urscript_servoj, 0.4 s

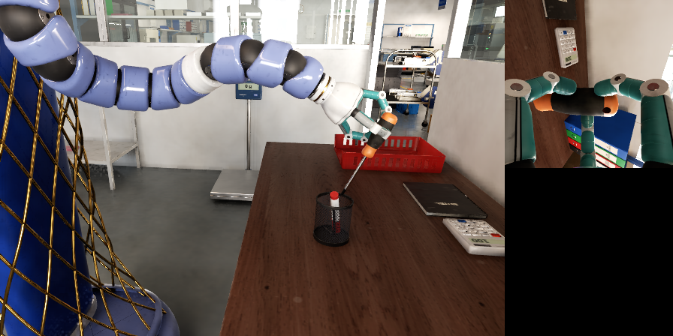R joints 5 3 -29 30 -30 -22 -4, 836 -111 253, 86 8 -51, 47 -53 71, 32, tips 0 -25 133, 16 7 131, -26 13 132. Torso joints 634. Camera 630 -849 427, -9 93 -35, 99 10 1
servoj([0.0793, 0.0548, -0.5014, 0.5305, -0.5194, -0.3871, -0.0623])
rq_move(198)
set_thumb([0.000, -0.025, 0.133])
set_index([0.016, 0.007, 0.131])
set_middle([-0.026, 0.013, 0.132])
set_torso([0.634])

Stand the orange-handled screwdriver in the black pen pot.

servoj([0.1027, 0.0156, -0.4869, 0.5240, -0.4204, -0.3540, -0.1038])
rq_move(225)
set_thumb([0.000, -0.023, 0.131])
set_index([0.000, 0.008, 0.123])
set_middle([-0.006, 0.005, 0.120])
